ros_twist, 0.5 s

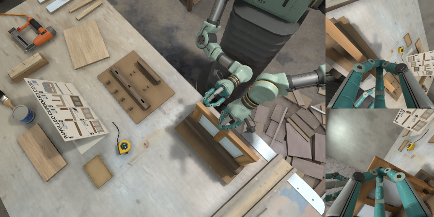R 605 2 269, 96 -27 1, 1 0 -100, 0, tips 0 -6 146, 5 3 147, -5 3 147. L 685 109 330, 55 -19 -81, 78 -25 58, 0, tips 0 6 146, 6 -3 146, -5 -3 147. Base. Camera 983 67 1157, -25 -23 -94, -58 81 -4

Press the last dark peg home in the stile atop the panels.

right_twist: {linear: {x: -0.100, y: -0.007, z: 0.035}, angular: {x: 0.00, y: 0.00, z: 0.00}}
right_gripper: {position: 0.016}
right_thumb: {thumb_x: 0.000, thumb_y: -0.075, thumb_z: 0.033}
right_index: {index_x: 0.083, index_y: 0.049, index_z: 0.055}
right_middle: {middle_x: -0.079, middle_y: 0.047, middle_z: 0.051}
left_twist: {linear: {x: -0.058, y: 0.118, z: 0.043}, angular: {x: 0.00, y: 0.00, z: 0.00}}
left_gripper: {position: 0.025}
left_thumb: {thumb_x: 0.000, thumb_y: 0.048, thumb_z: 0.010}
left_index: {index_x: 0.049, index_y: -0.027, index_z: 0.014}
left_middle: {middle_x: -0.049, middle_y: -0.029, middle_z: 0.014}
cmd_vel: {linear: {x: 0.000, y: 0.000}, angular: {z: 0.000}}
